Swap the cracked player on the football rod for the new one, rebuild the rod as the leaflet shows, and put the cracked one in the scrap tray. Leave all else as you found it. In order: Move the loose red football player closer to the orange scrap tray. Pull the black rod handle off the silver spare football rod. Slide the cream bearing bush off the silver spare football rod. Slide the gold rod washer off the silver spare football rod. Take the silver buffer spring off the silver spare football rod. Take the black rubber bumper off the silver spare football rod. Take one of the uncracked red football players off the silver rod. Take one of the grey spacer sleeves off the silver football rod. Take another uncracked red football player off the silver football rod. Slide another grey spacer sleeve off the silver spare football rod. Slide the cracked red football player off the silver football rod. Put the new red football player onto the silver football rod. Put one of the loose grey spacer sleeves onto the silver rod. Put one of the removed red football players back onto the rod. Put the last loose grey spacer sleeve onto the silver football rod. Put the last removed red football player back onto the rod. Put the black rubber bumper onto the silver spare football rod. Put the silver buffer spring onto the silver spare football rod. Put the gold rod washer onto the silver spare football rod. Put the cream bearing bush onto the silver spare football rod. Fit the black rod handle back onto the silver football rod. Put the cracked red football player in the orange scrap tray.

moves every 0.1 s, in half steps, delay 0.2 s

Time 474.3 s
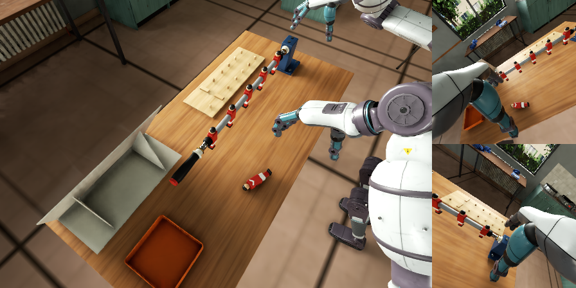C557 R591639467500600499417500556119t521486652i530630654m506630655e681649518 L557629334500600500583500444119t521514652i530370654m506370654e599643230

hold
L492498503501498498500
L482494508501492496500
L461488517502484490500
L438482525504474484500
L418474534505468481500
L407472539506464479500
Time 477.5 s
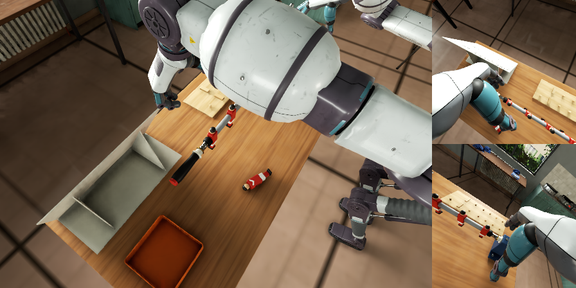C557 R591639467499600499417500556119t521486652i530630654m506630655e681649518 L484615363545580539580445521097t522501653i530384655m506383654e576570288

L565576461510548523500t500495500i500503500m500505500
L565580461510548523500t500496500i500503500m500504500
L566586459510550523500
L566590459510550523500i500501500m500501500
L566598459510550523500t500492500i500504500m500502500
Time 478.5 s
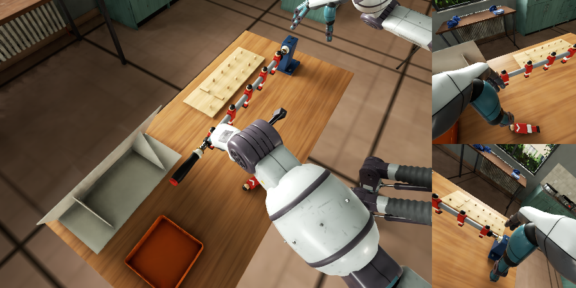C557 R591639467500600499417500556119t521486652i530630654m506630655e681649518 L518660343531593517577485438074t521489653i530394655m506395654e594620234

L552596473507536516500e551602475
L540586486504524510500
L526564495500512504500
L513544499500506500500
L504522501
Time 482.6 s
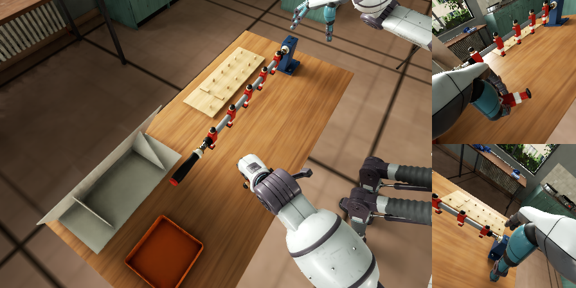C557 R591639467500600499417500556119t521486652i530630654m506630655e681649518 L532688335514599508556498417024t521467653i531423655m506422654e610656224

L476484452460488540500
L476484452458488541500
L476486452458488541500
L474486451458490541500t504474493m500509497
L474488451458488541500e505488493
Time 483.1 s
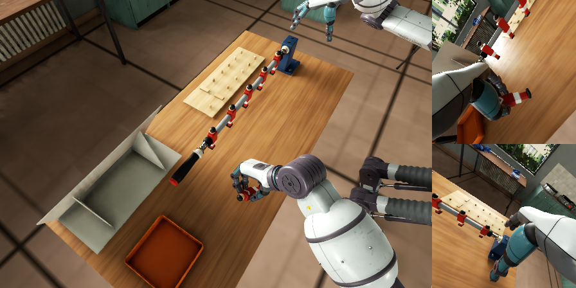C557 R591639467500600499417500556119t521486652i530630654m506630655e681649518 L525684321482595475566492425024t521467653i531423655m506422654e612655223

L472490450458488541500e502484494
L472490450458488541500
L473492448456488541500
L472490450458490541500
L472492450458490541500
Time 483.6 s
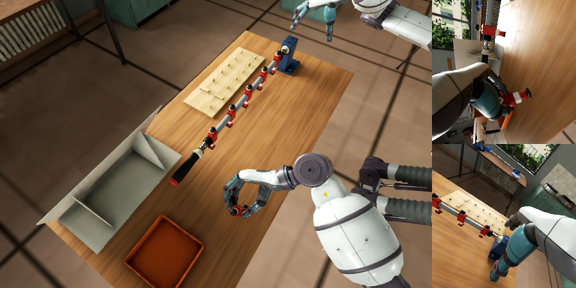C557 R591639467500600499417500556119t521486652i530630654m506630655e681649518 L516679305455565439577494436024t521467653i531423655m506422654e613653222

L475498456462490537500
L478504463467492530500
L482522474477494521500
L490538483486496514500
L497542492e490482504
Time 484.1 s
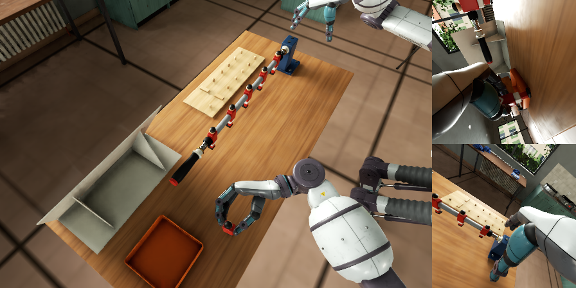C557 R591639467500600499417500556119t521486652i530630654m506630655e681649518 L510677295446532422582499443024t521467653i531423655m506422654e613651222

L499534497497500503500e493486502
L500520500
hold
hold
hold
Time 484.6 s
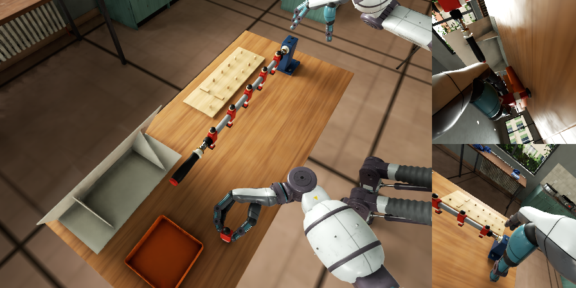C557 R591639467500600499417500556119t521486652i530630654m506630655e681649518 L509685293446525420583500444024t521467653i531423655m506422654e611648222

L500502500
L500506500
L500510500
L500512500
L500512500
L500510500
L500500500
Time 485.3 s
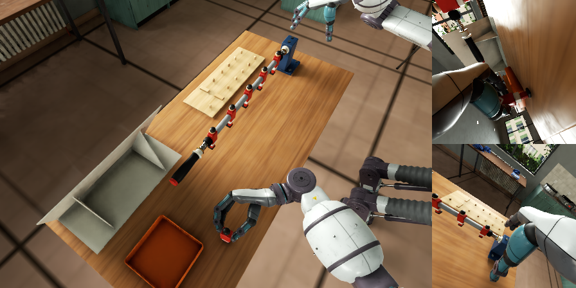C557 R591639467500600499417500556119t521486652i530630654m506630655e681649518 L509687293446526420583500444024t521467653i531423655m506422654e611648223

L500498500
hold
hold
hold
L500500500
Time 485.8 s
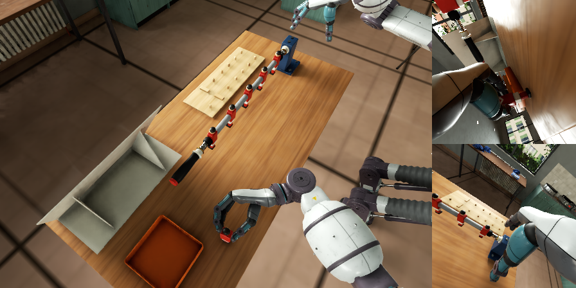C557 R591639467500600499417500556119t521486652i530630654m506630655e681649518 L509687293446526420583500444024t521467653i531423655m506422654e611648223

Lt502485496i499511496m501505498
Lt500499500i500501500m500501500
Lt500501500i500499500m500499500
hold
Lt500500499i500499500m500499500
Lm500499500
Lt500504500i500496500m500495500
Lt500507500i500489499m500492500
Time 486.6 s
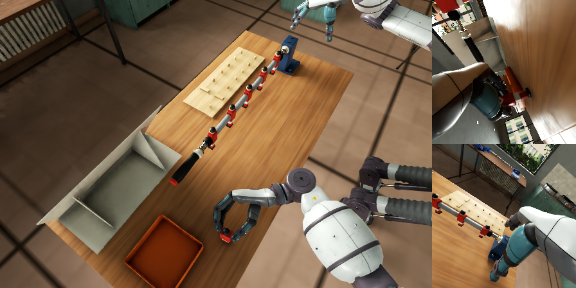C557 R591639467500600499417500556119t521486652i530630654m506630655e681649518 L509687293446526420583500444029t521470653i531421655m506420654e611648223

Lt500506500i499491499
Lt500502501
L504498506i499499500
L512494518t500498500
L523488535t500497500
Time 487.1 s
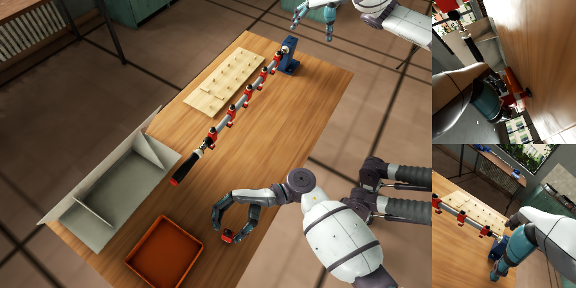C557 R591639467500600499417500556119t521486652i530630654m506630655e681649518 L509687293446526420583500444044t521476653i530411654m506412654e611648223

L531482553501500498500
L528474560506500496500
L511466554513500490500t500499500
L487456544524498484500
L460442540535498477500
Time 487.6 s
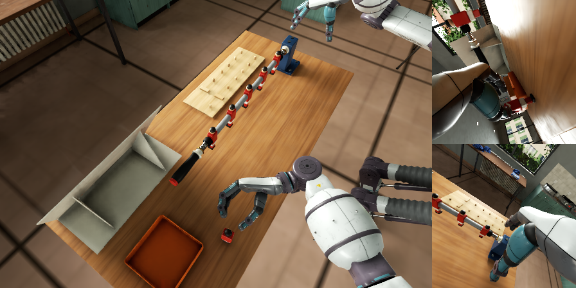C557 R591639467500600500417500556119t521486652i530630654m506630655e681649518 L514683303446527421582500443041t521473653i529411654m506412655e603641227

L443432540543500472500
L434432541547500469500
L432438542549502468500
L432444542551502469500
L433452540551502469500
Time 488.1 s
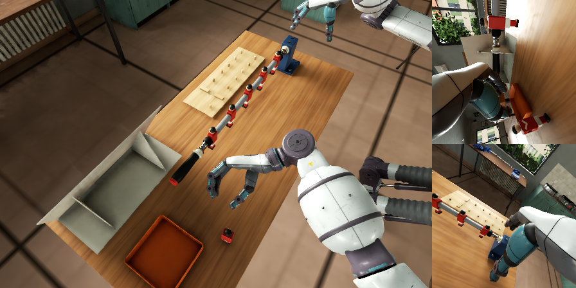C557 R591639467500600500417500556119t521486652i530630654m506630655e681649518 L505670314456559433583499444040t521473653i529411654m506412655e596630231

L431458539551500469500
L431466539551500469500e476454529
L431472539551502469500e475462531
L432482536549502470500
L438492531543500474500
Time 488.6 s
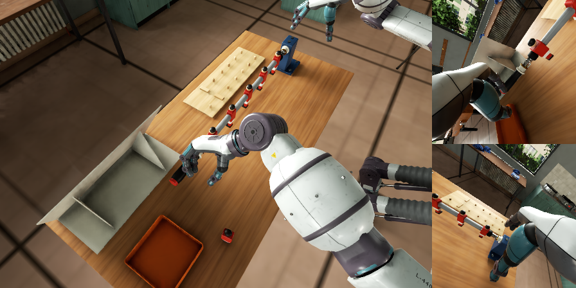C557 R591639467500600500417500556119t521486652i530630654m506630655e681649518 L489660327478592466583499444040t521473653i529411654m506412655e590615238

L452508524533500481500
L468530515524500488500
L481548505513500494500
L492562499505500498500
L497558497
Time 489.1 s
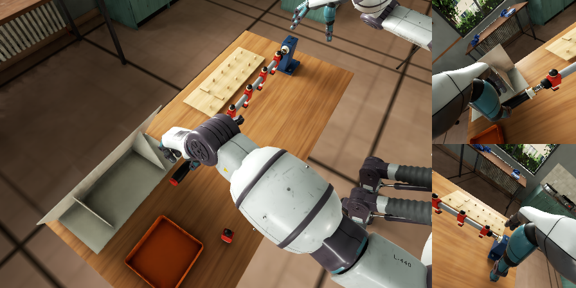C557 R591639467500600500417500556119t521486652i530630654m506630655e681649518 L476659336499600498582499443040t521473653i529411654m506412655e584608247

L501548498
L501534498
L500518500
L500506500
hold
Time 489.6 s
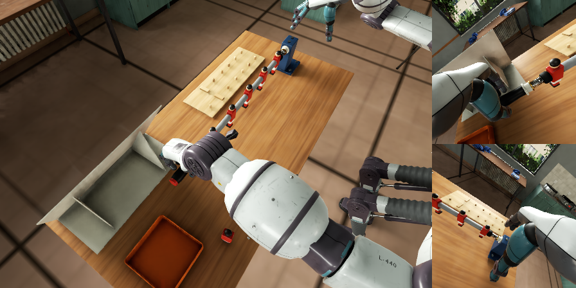C557 R591639467500600499417500556119t521486652i530630654m506630655e681649518 L475672336500600500582500443040t521473653i529411654m506412655e583611247

hold
L503500499t500496500i500502500m500503500
L505500498t500494500i500504500m500505500
L505502498500498500500i500504500m500505500
Lt500495500i500504500m500501500
Lt500496500i500499500m500500499
